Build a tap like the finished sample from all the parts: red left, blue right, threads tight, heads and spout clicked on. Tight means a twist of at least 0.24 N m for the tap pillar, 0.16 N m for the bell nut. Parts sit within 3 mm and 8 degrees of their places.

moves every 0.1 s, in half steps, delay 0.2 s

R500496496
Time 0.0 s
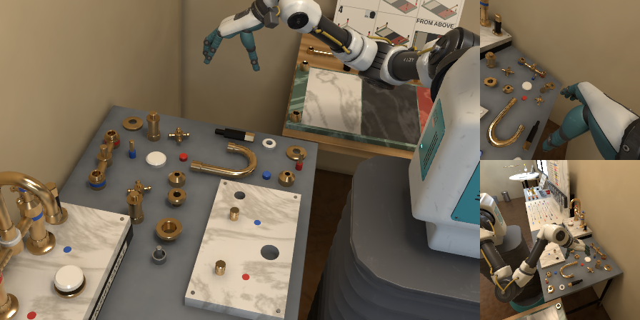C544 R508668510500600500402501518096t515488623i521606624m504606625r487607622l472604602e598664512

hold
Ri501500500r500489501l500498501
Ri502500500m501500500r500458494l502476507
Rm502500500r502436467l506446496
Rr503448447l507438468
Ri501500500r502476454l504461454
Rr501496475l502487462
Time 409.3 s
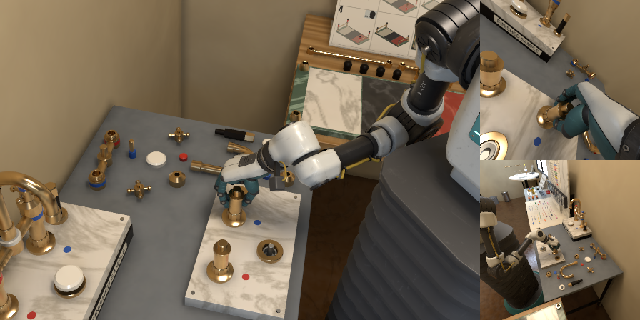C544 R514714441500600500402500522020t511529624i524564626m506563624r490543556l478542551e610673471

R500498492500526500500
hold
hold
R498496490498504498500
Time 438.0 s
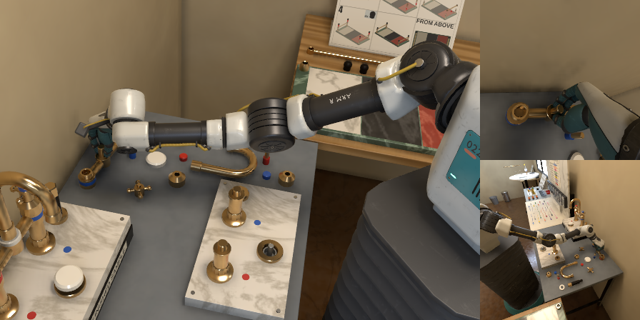C544 R432723485500600500434500575005t515537624i525565627m506549622r490543556l478542551e529669455

Rt500488501i499504499m500519502r500498507l501498506
Rt500497501m500505501r500500504l500499503
Ri499498501m501498501r500500502
Rr500500502l500500502
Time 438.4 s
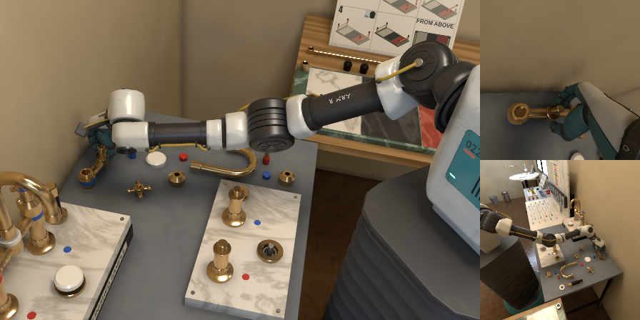C544 R432724485500600500433501575039t515521624i524575625m506574624r490541560l478540554e529670455

Ri500499500
Rr500500502
Rr500500502l500500502
hold
hold
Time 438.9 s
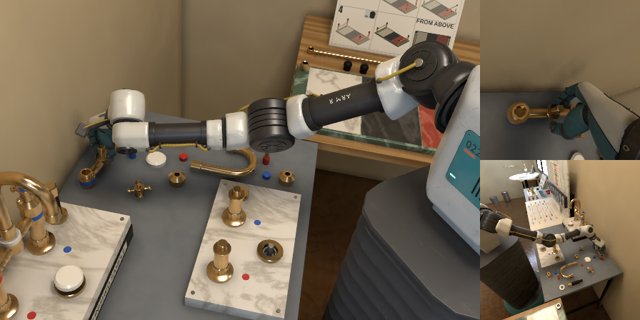C544 R432724485500600500433501575036t515522625i524572625m507572625r490541565l478539559e529670455

R504492498500498500500r500499501
R504488498500496500500
R502480500500494500500
R500472500500492500500
R500466500500490500500
R504468500500488500500
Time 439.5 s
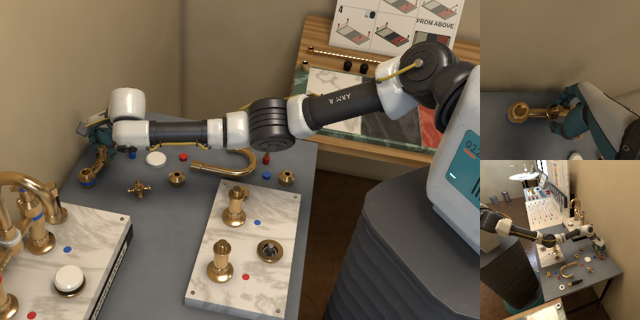C544 R432722485501600500432501573036t515521625i524572625m507572625r490540566l478540559e530670456

R504476500500490500500
R504482502
R504488500
R504492500
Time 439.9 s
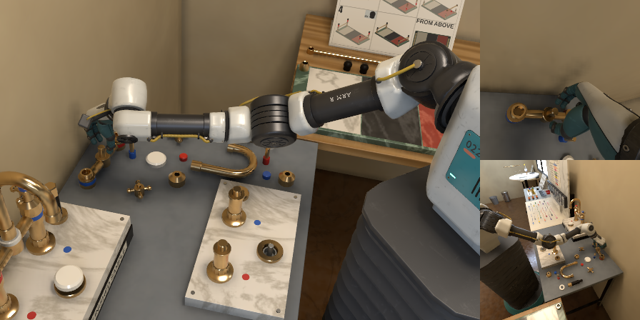C544 R432717485501600500427501568036t515521625i524572625m507572625r490540566l478540559e531670460

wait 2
Rt499499500i499502501m500499500
Rt499492501i498510502m499492496
Rt499480501i496521501m498478479
Rt500472499i494526498m499472459
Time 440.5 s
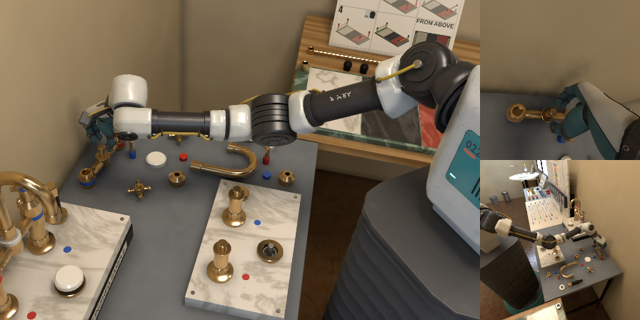C544 R432716486501600500426501568036t515521625i524573625m507572625r490540566l478540559e531670460

Rt500474497i494522497m501480459
Ri495514497
Rm501500488
Rt501497500m500501494
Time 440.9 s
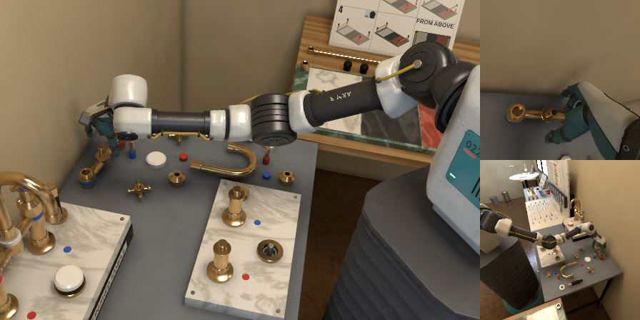C544 R432716486501600500426501568061t515495625i518600625m506544588r490540566l478540559e531670460

hold
hold
R504494498
Re498506504
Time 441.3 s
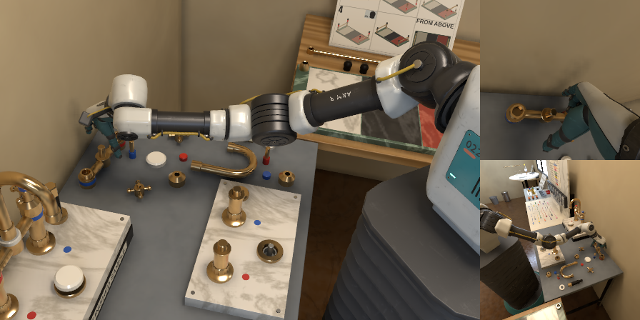C544 R432716486501600500426501568073t515487623i515606624m506544575r490540566l478540559e531670460

Re498516508
R502496500e498524512
Re496530514
R502492500e496532516
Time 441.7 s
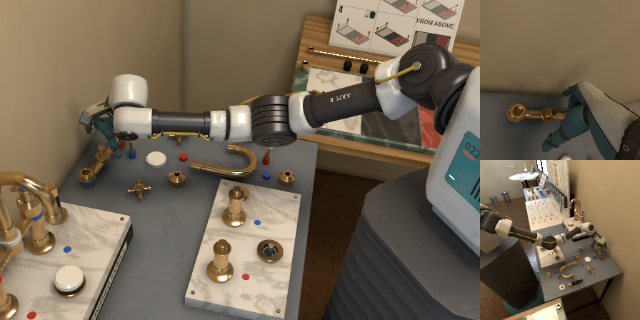C544 R432716486501600500426501568073t516488623i515606624m506544574r490540566l478540559e531671461

Re496534516
Re496530514
R504494498e494526512
Re496520508
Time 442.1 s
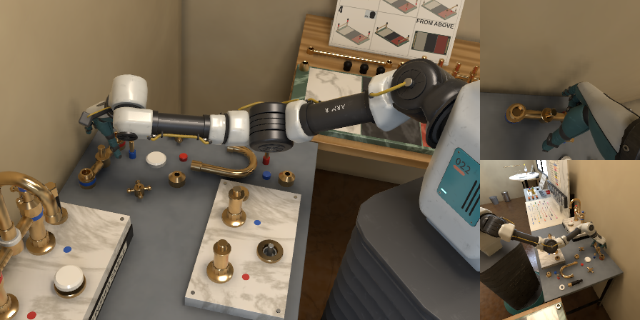C544 R432716486501600500426501568072t516488623i515606624m506544574r490540566l478540559e531678463

R502496498
hold
hold
hold
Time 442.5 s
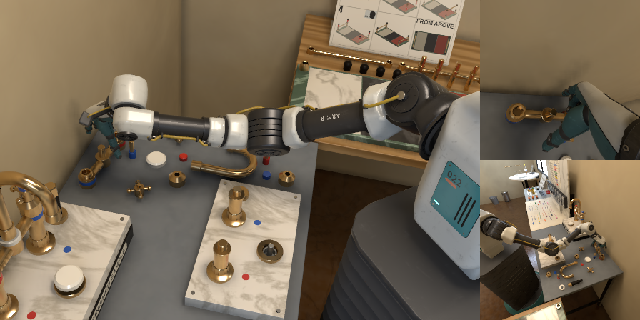C544 R432716486501600500426501568072t516488623i515606624m506544574r490540566l478540559e530683465

hold
R504498500500502500500t500506502i500495502
R502498500500506500500t500514502i500488502
R502498498500514500500
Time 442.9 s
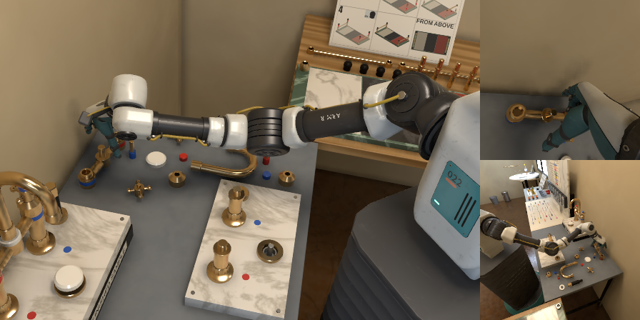C544 R432716486501600500426501568072t516488623i515606624m506544574r490540566l478540559e530682465

R500498498500520500500t500511500i500487500
R500498496500526500500t500507499i500490500
R498498498502528502500t500508499i500489499
R500500496502530502500t500511500i500488500
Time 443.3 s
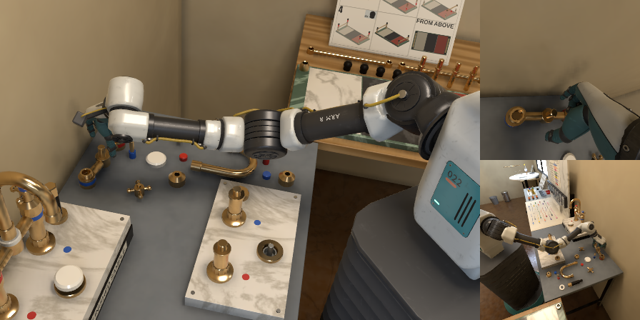C544 R431716486501600499434501575049t516503625i515590626m506544574r490540566l478540559e528682462

R500504498500530500500t500512500i500488500
R500512500500522500500t500511500i500495500
R502518502500512500500t500508500i500495500
R504522502500506500500t500500499i500495500
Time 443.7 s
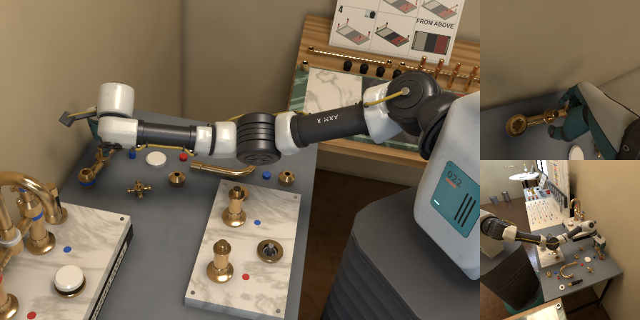C544 R430717485500600500448501586033t515513625i515578625m506544574r490540566l478540559e524680455

R502518500t500509498i501485497m500500498r500501498l501500498
R502512498t500503499i500496499m500500499r500500499l501500500
R504506498t501514498i501489498m500500498r500500498l500500498
Rt500497501i499507502m500500501r500500501l500499501
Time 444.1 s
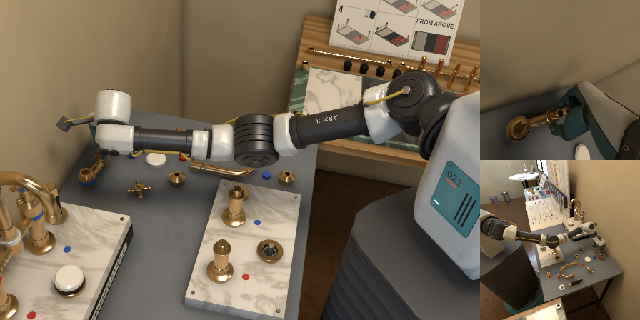C544 R430722486501600499454501589022t515520624i516570625m506544574r490540566l479540559e523678453

Rt499496501
hold
Rm500500501
hold
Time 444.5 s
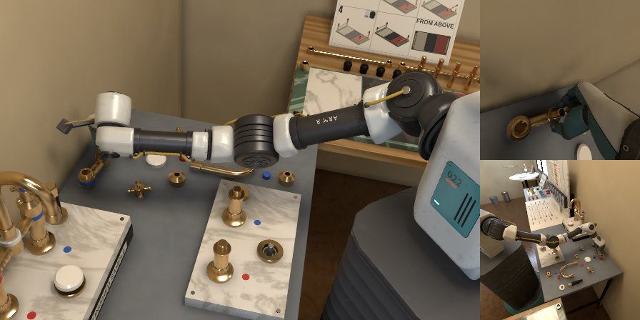C544 R430723485501600499454501589019t515523624i515571626m506544574r490540566l479539559e523679452

hold
hold
R504496498
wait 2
Rt500505500i500494500
hold
Rt500505500i500494499
Rt500504500i500494499
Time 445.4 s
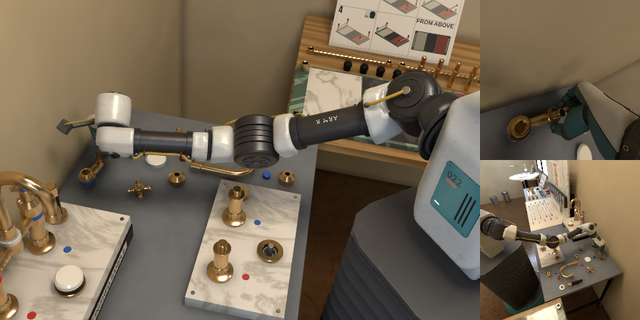C544 R430723485501600499454501589019t515523624i515570626m506544574r490540566l479539559e523679452

Rt500504500i500494500
Ri500496500
Rt500504500i500496500
Rt500504500i500495500
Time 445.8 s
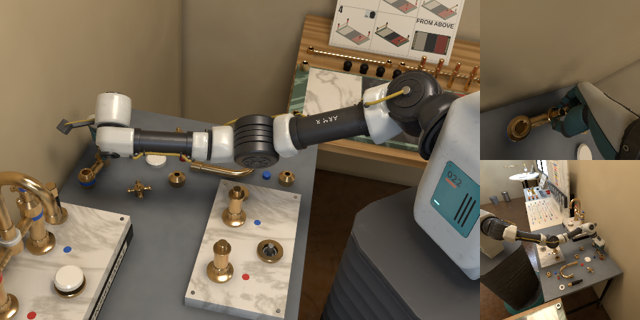C544 R430723485501600499454501589010t515528624i515562625m506544574r490540566l479539559e523679452

Rt500504500
Rt500503499i500496499
Rt501511496i502489495m500500497r500500498l500501498
Rt502519493i504482492r500500497l501500497
Rt502520493i504480492m500500497
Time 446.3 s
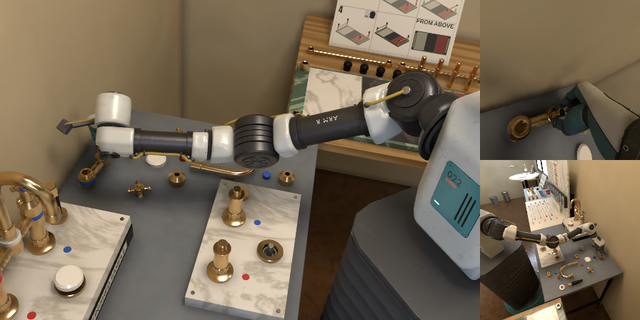C544 R430723485500600499454501589006t515531625i515560626m506544574r490540566l479539559e523679452

Rt502520493m500500497r500500497l501500497
Rm500500497r500500497
Ri501481492m500500497l500500498
Rm500500497r500500497l500500498
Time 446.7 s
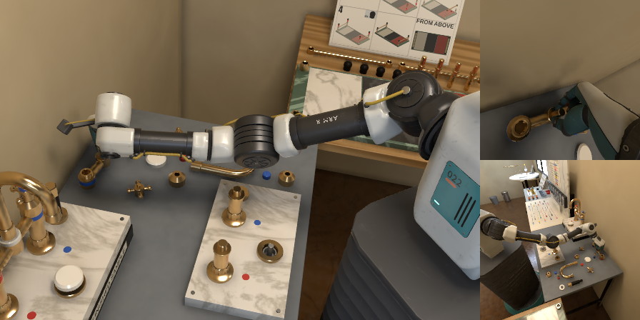C544 R430723485501600499454501589004t516532624i518559625m506544570r490540562l479539556e523679452

hold
Rm500500497r500501497l500501498
hold
R504492498m500500497
R506490498t503520493r499501498l500501499
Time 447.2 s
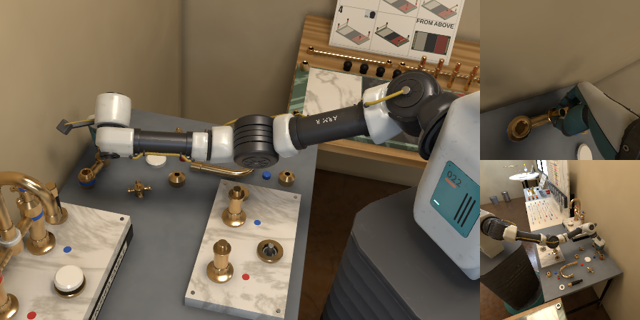C544 R430723485501600499454501589004t515532624i516559625m506544567r490540559l479539553e523679452

R506486498
R506482500m500501498l500501499
R504478500
R504478500m500501499r500502499l500501499
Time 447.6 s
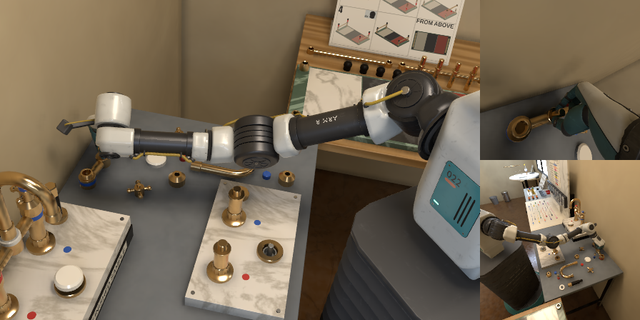C544 R430723485501600499453501589004t515532624i516559625m506544564r490542557l479541552e523679453

R502478498
R502478498
R504482498
R504486500
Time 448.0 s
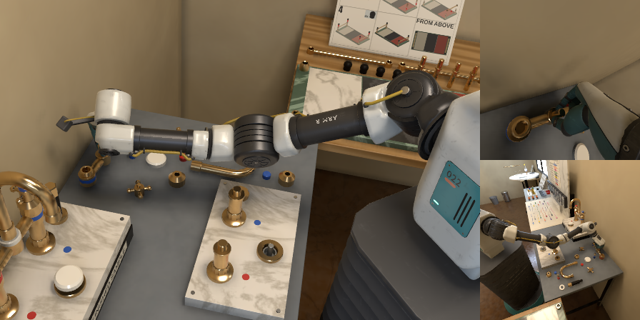C544 R430721485501600499454501589005t515532624i516559625m506545562r490543556l478542551e523679453

hold
hold
hold
hold
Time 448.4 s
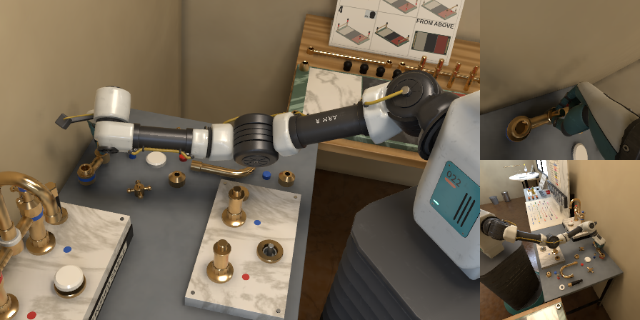C544 R430720485501600499454501589005t515532624i516559625m506545562r490543556l478542550e523678453

hold
hold
hold
hold
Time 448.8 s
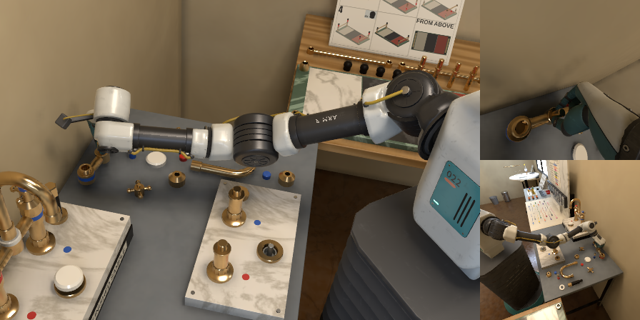C544 R430719485501600499454501589005t515532624i516559625m506545562r490543556l478542550e523678453

hold
R506488498
R506476498e498488500
R506460500e498468500
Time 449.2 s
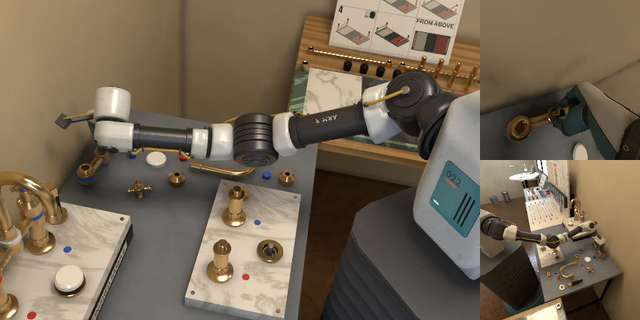C544 R430719485501600499454501589005t515532624i516559625m506545562r490543556l478542550e523678453

R504446500e498448496
R504436500e496438494
R504440498e496440494
R504448498e496444494
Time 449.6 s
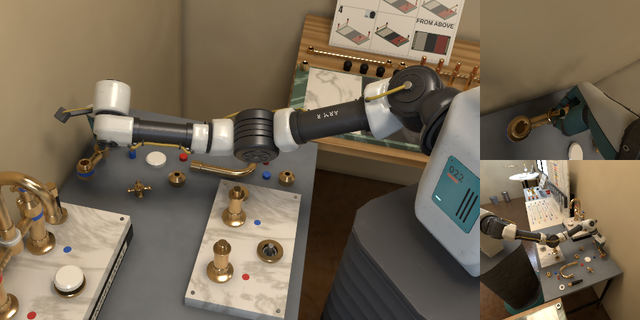C544 R430714485500600499454501589005t515532624i516559625m506545562r490543556l478542550e523674453

R504452498e498446494
R504454498e498446496
R506454500e498446496
R506454500e498446496
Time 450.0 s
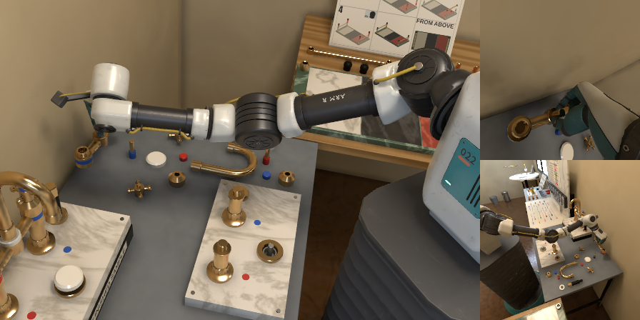C544 R430704485500600499453501589005t515532624i516559625m506545562r490543556l478542550e523664452

R504450500e498446496
R504454498e498448496
R504456498e498450496
R506456498e498450496
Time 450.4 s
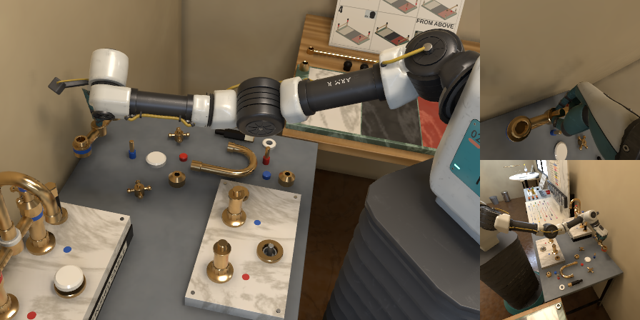C544 R430696485501600499454501589005t515532624i516559625m506545562r490543556l478542550e523654452

R506454498e498448496
R506452498t504520493e498446496
R504458498e496446496
R504468498e496456496
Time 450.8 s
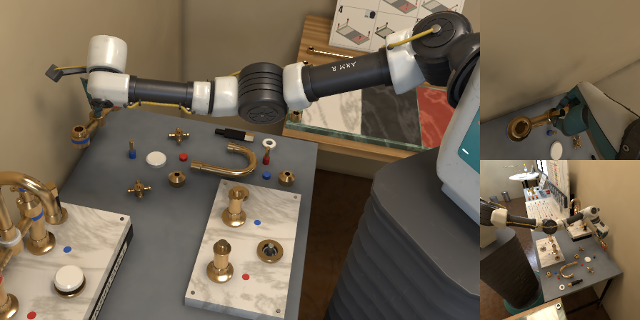C544 R430689485501600499454501589005t515532624i516559625m506545562r490543556l478542550e523646451

Re498474496
hold
R506494500
hold
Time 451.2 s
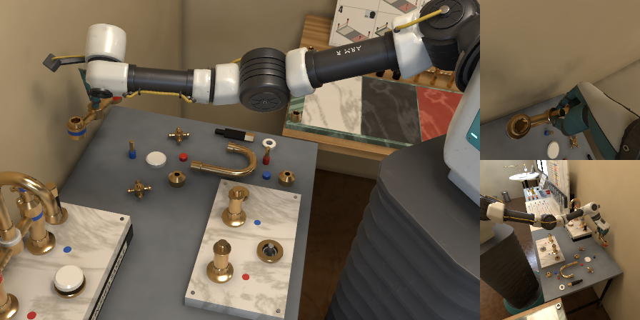C544 R430684485500600499453501588005t517532624i516559625m506545562r490543556l478542550e523638450

hold
R510488492502496500500
R518488484500492500500
R530492468500484500500
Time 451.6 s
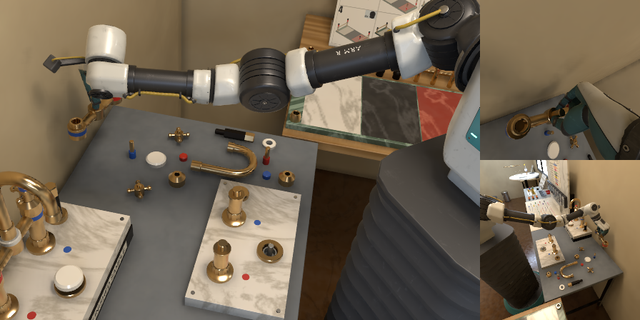C544 R430684485501600499454501589005t517532624i516559625m506545562r490543556l478542550e523639451

R540494458500476502500
R548496446500470500500
R552494440500466500500
R550494438500462500500
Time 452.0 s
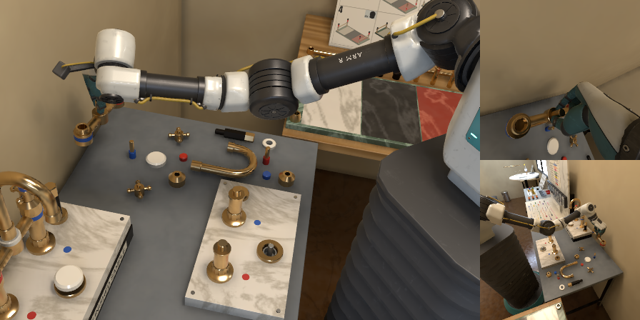C544 R434684480500600500445500584005t517532624i516559625m506545562r490543556l478542550e529648455

R546494442498462500500t501519493
R540492452498464498500
R534492460500464498500
R528494464500462500500
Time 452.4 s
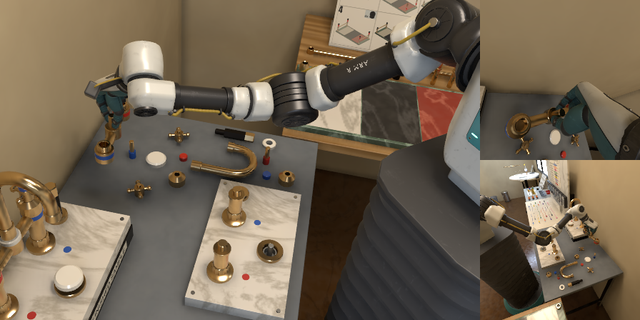C544 R444685468500600500426500568005t517532624i516559625m506545562r490543556l478542550e541657462

R524494466498462500500
R524492468498462500500
R522490470500462500500
R522492470500464500500
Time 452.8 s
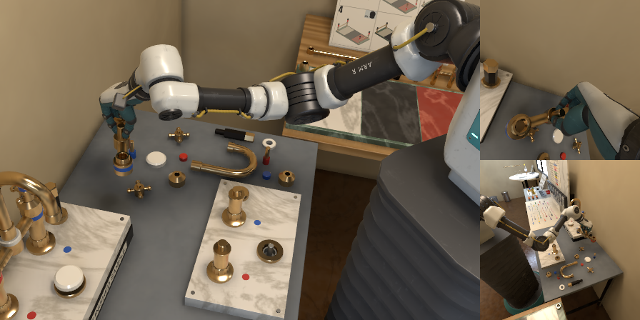C544 R449685461501600500412500547005t517532624i516559625m506545562r490543556l478542550e547660468

R522494472498464500500
R524496470498464500500
R524494470500464500500
R524494470500464500500
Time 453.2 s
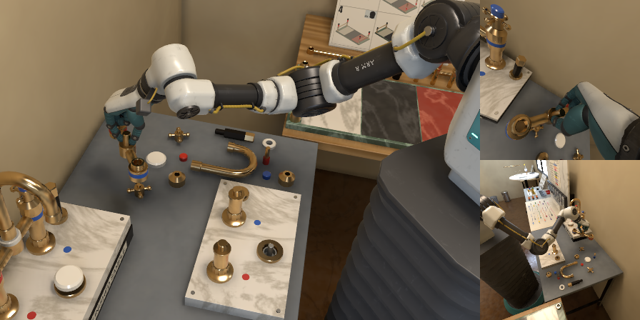C544 R453685456501600500404501527005t517532624i516559625m506545562r490543556l478542550e551659475

R524494470500462500500
R524494470498462500500
R524494470498464500500
R524494472500464500500
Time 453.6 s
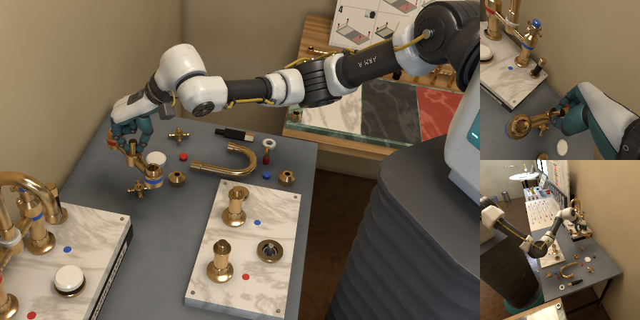C544 R457686451501600501400501502005t517532624i516559625m506545562r490543556l478542550e554658480

R524494472500464500500t500519493
R524494470498464500500
R526494470498464500500
R526492472500464500500
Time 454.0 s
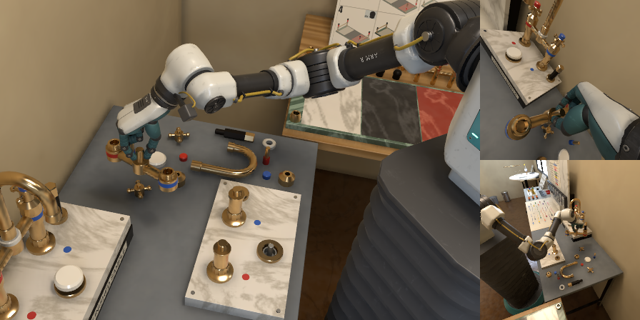C544 R462686444501600501404501473004t517533624i516559625m506545562r490543556l478542550e556655485

R524492474500462500500
R526494476500464500500
R528494478500464500500
R528494480500464500500
